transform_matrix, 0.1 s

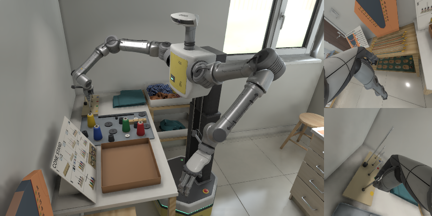R 627 -482 136, -2 -8 -100, -30 -95 9, 0, tips 17 40 134, 17 60 136, 7 49 68, -11 45 61. L 378 618 213, 0 0 -100, -92 -40 0, 104, tips 9 10 133, 25 -112 135, 6 -113 135, -11 -113 131. Base. Camera 784 1188 948, -37 -79 -49, -91 42 2
right matrix: 0.955 -0.295 -0.025 0.627 -0.296 -0.952 -0.082 -0.482 0.001 0.085 -0.996 0.136; gripper: 0.000; thumb: 0.017 0.040 0.134; index: 0.017 0.060 0.136; middle: 0.007 0.049 0.068; ring: -0.011 0.045 0.061
left matrix: 0.398 -0.917 -0.001 0.378 -0.917 -0.398 -0.001 0.618 0.001 0.002 -1.000 0.213; gripper: 0.104; thumb: 0.009 0.010 0.133; index: 0.025 -0.112 0.135; middle: 0.006 -0.113 0.135; ring: -0.011 -0.113 0.131
base: 0.000 0.000 0.000

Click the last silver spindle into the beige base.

right matrix: 0.955 -0.295 -0.025 0.627 -0.296 -0.952 -0.081 -0.482 0.001 0.085 -0.996 0.156; thumb: 0.017 0.039 0.134; middle: 0.007 0.048 0.068
left matrix: 0.398 -0.917 -0.001 0.378 -0.917 -0.398 -0.001 0.618 0.000 0.001 -1.000 0.213
